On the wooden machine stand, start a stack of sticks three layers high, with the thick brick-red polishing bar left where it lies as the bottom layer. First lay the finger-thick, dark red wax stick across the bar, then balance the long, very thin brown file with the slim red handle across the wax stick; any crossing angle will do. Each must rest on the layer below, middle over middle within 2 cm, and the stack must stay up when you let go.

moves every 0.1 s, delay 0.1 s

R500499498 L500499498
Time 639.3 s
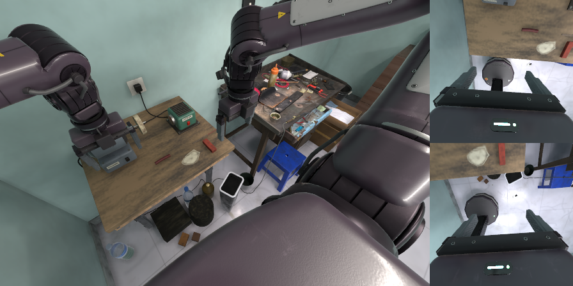C551 R518601345500600500580500560110e580504310 L431603323500600500580500560110e406525254

R500501498 L500501498
R500505498e497506502 L500506498e502507502
R500511498e497512501 L500512498e502514502
R500516499e497518501 L500517498e502519502
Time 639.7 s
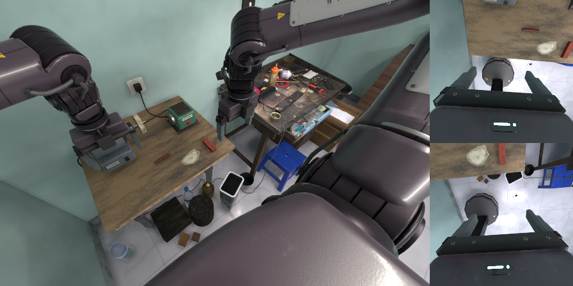C551 R518601345500600500580500560110e580504310 L431603323500600500580500560110e406525254

R500521499e497521503 L500521499e501522502
R500526498e497522505 L500526498e500525502
R500523498e497521504 L500523498e500523502
R500520498e498520502 L500520498e501521502
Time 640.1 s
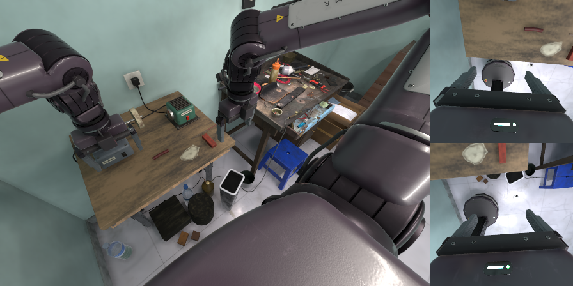C551 R518603345500600499580500560110e580505311 L431605323500600500580500560110e406526254

R500518498e498519501 L500518498e502520502
R500517498e497519501 L500518498e502520501
R500518499e497520501 L499518498e502520501
R500521499e497521502 L499521499e502522502
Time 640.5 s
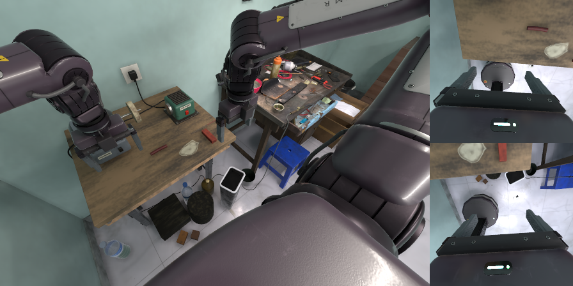C551 R518602345500600500580500560110e579505311 L431604323500600500580500560110e406526254

R500520499e498520502 L500520499e502522502
R500518498e498520502 L500519498e501521502
R500518498e498519501 L500518498e501520501
R500519498e497520502 L500519498e501521502
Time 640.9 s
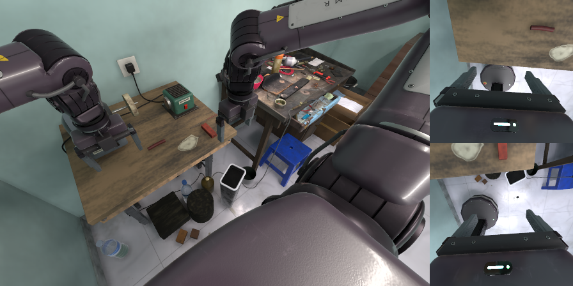C551 R518602345500600500580500560110e580504311 L431605323500600500580500560110e406525254

R500519499e497520502 L500519498e502521502
R500519499e497520501 L500520498e502521502
R500519498e498520501 L500520499e502521502
R500517498e498519501 L500517499e502520501
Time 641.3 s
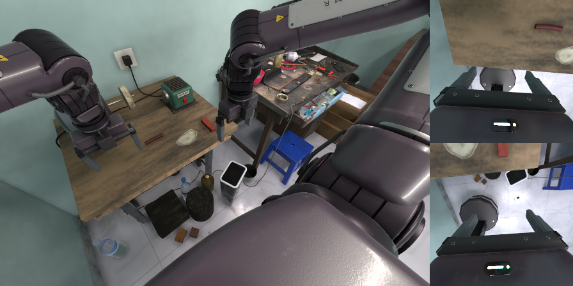C551 R518602345500600500580500560110e579505311 L431604323500600500580500560110e406526254

R500512499e498517499 L500512498e502517501
R500506499e498510499 L500506498
R500501498
hold
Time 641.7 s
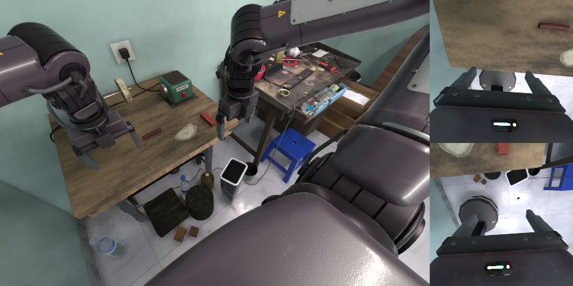C551 R518600345500600500580500560110e580504310 L431602323500600500580500560110e406525254

hold
hold
hold
R492499500502497501460
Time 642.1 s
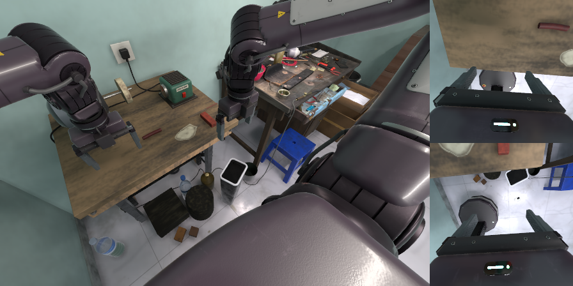C551 R518601345500600500580500560110e580504310 L431603323500600500580500560110e406525254

R483499503503494502460
R473500505504490504460
R464500507506487506500
R460499508506486507500
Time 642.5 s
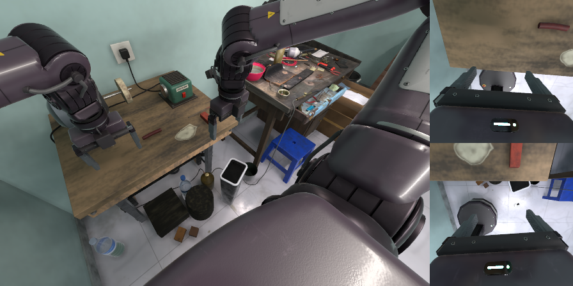C551 R507601348494600506571500571100e574503313 L431603323500600500580500560110e406525254

R460499508506485507460
R460499508506485508463e484506515
R459499508505485508500e485509517
R459499508504485508500e483507514
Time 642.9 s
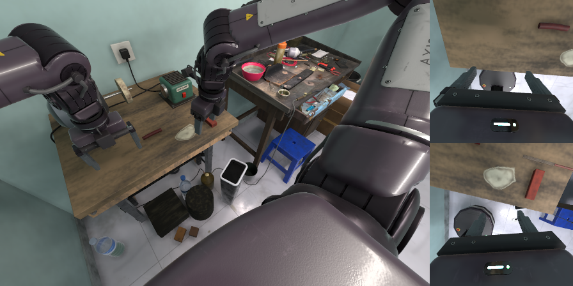C551 R489601353482598511553500585070e567504319 L431603323500600500580500560110e406525254

R460501507504485508500e483509515
R460504506504486509500e485515518
R460508506504486509500
R459510507503485509500e479514516
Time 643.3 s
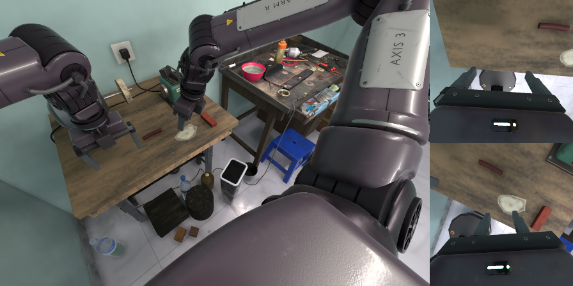C551 R471603357468594511532500595049e560509325 L431603323500600500580500560110e406525254

R459510506502485509500e480519518
R460511506502485509500e479520517
R460511506502485509500
R460511505501485509500
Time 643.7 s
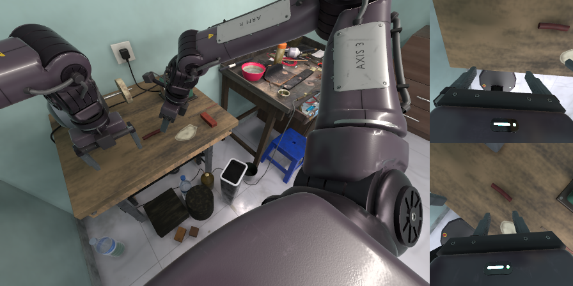C551 R453608361454589504510500600049e551516332 L431603323500600500580500560110e406525254

R462511505500486509500
R470508503500489508500
R480505502500493505500
R490502501500496503500
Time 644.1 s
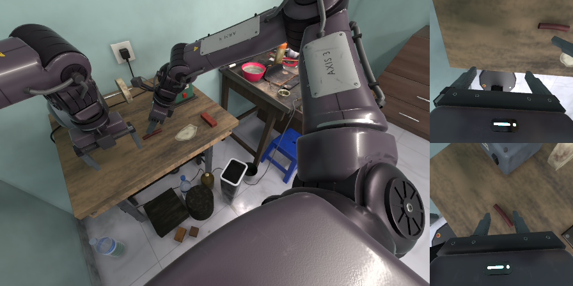C551 R440613363445584496493500600049e543521336 L432603323500600500580500560110e407525254

R497499499
hold
hold
hold
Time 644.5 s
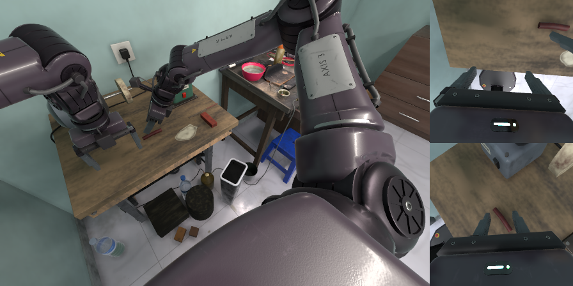C551 R439613363444583495492500600049e542522336 L432603323500600500580500560110e407525254

hold
R500499498
R500499497
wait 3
R501506499
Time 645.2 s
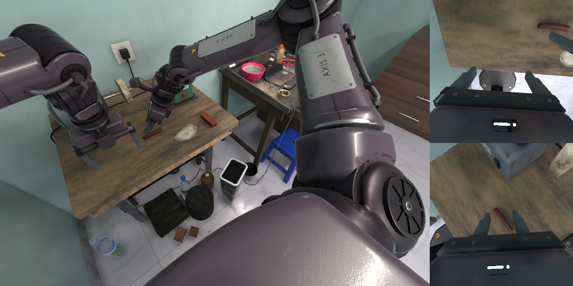C551 R439613363444583495492500600049e542522336 L432603323500600500580500560110e407525254

R502513500
R502518500
R501520499
R501515499
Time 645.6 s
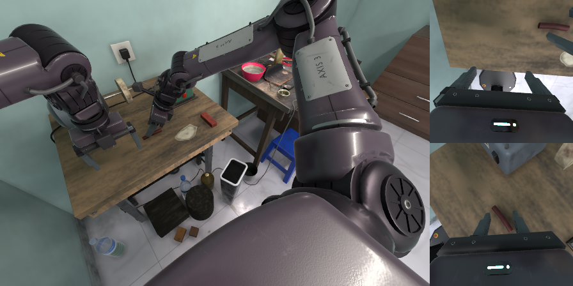C551 R440619363444583495492500600049e541525337 L432603323500600500580500560110e407525254

R501508499
R500502499
hold
hold
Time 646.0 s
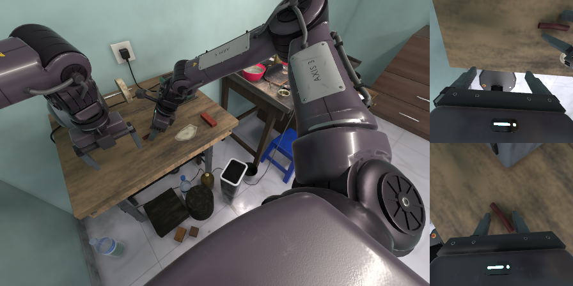C551 R440622363444583495492500600049e541527338 L432603323500600500580500560110e407525254

R500499498500500500460
hold
hold
hold
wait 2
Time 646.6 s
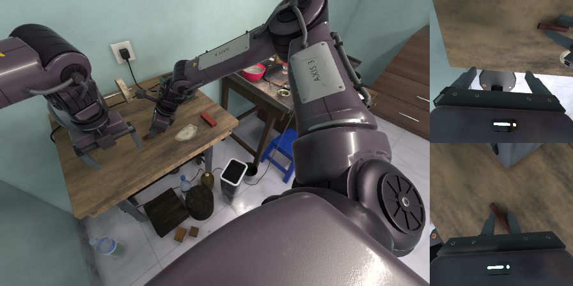C551 R440622363444583495492500600020e541527338 L432603323500600500580500560110e407525254

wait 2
R500498499
R500492499
R500485499
R500482498
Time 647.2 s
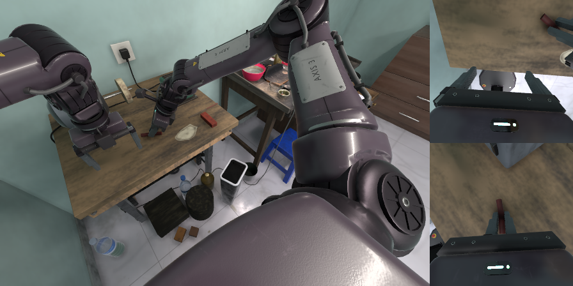C551 R440620363444583495492500600014e541525337 L432603323500600500580500560110e407525254

R500483498
R500489499
R500496499
hold
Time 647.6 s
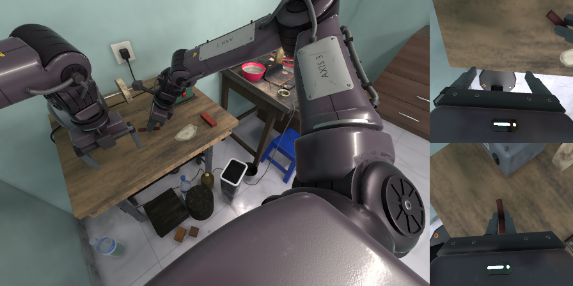C551 R440615364444583495492500600014e542523336 L432603323500600500580500560110e406525254

hold
R511497502500501500500
R524494507500502500500
R537491513500503500500
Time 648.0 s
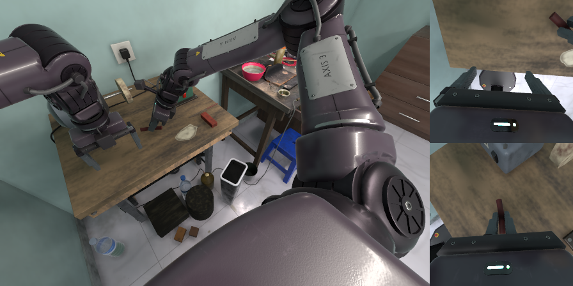C551 R444614364444583496493500600014e544523336 L432603323500600500580500560110e407525254

R547491516500504500500
R552493518500505500500
R552497518500505499500
R551499518500504499500
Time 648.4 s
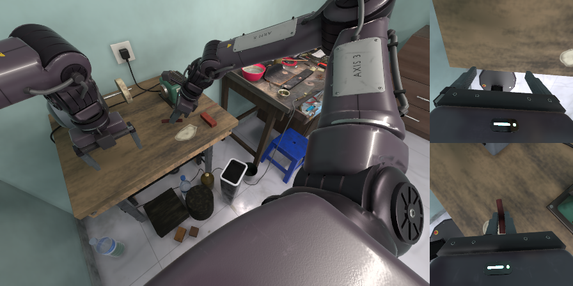C551 R464611372444583499499500600014e561522333 L431603323500600500580500560110e406525254

R550500518500504499500
R548503517500505500500
R544506515501504500500
R537508512501503499500
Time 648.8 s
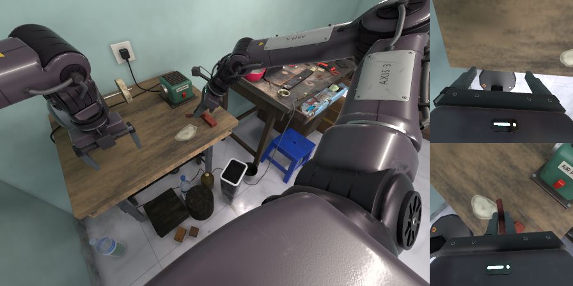C551 R488613380444582504506500600014e580528326 L431603323500600500580500560110e406525254

R528509509500503499500
R515509505
R505507501
R501503499
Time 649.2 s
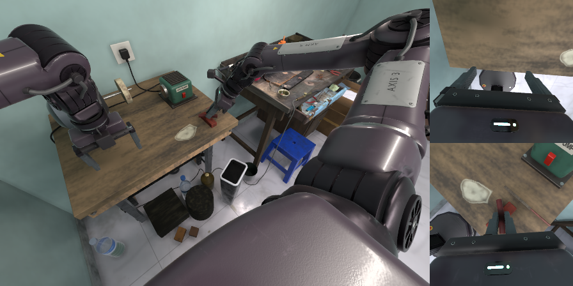C551 R495617382444583505509500600014e583530325 L431603323500600500580500560110e406525254

hold
hold
hold
R500499498500500500516
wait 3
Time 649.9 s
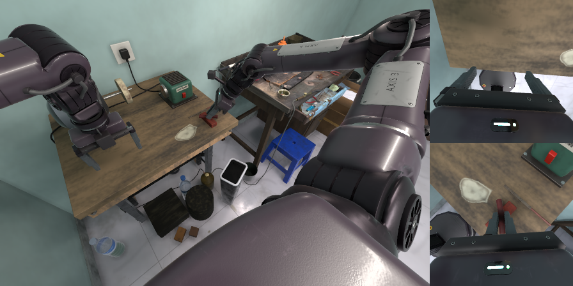C551 R496617382444583505509500600014e583531325 L431603323500600500580500560110e406525254

hold
R500499499
R500496499
R500490499
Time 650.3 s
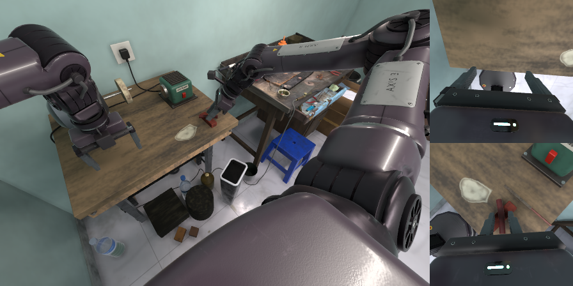C551 R496617382444583505509500600030e583530325 L431603323500600500580500560110e406525254

R502479498
R505466498
R507462498
R506468497
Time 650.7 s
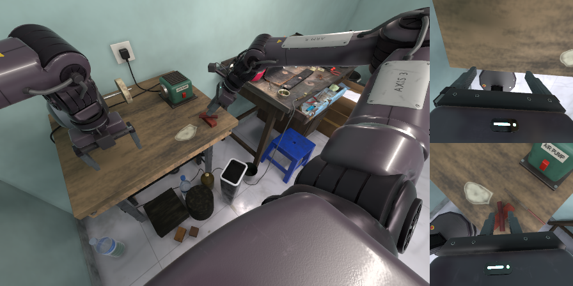C551 R497607382444583505509500600030e586528322 L431603323500600500580500560110e406525254

R504479498
R502490498
hold
hold
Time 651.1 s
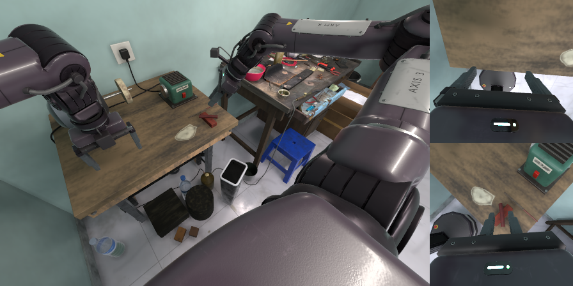C551 R498599382444583505509500600030e587527320 L431603323500600500580500560110e406525254

hold
R500499502501497498495
R499499505501493497500
R497500509501489495500
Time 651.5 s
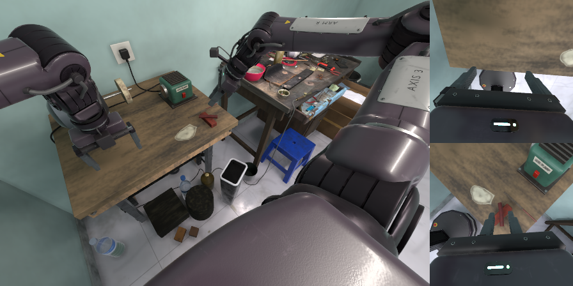C551 R498600384446584503504499600030e584524322 L431603323500600500580500560110e406525254

R497500512502486493505
R497500513503485492500
R497500513503484493500
R497503513503484493500
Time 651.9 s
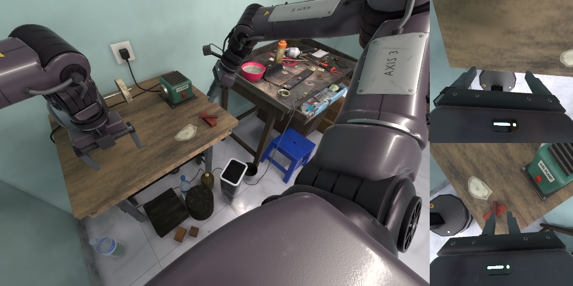C551 R497600390456590494481497598025e568516327 L431603323500600500580500560110e406525254

R498508514504485493500
R497513515505485494500
R497517515505485494500
R498519515505485494500
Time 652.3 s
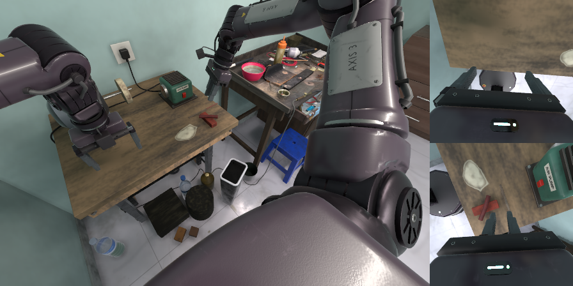C551 R496605396466593490461495592025e556515330 L431603323500600500580500560110e406525254

R498518515506485494500
R498514511505488495500
R498509507504492497500
R499504503502496499500
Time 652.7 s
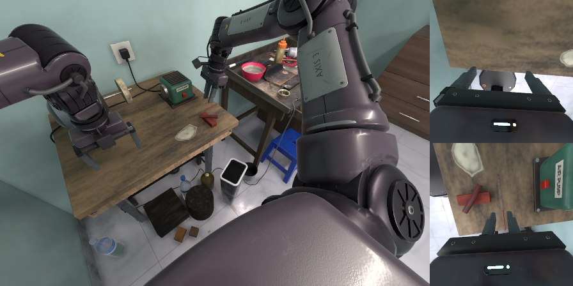C551 R496613402476597491442493581025e542519334 L431603323500600500580500560110e406525254

hold
hold
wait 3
R500498498
hold
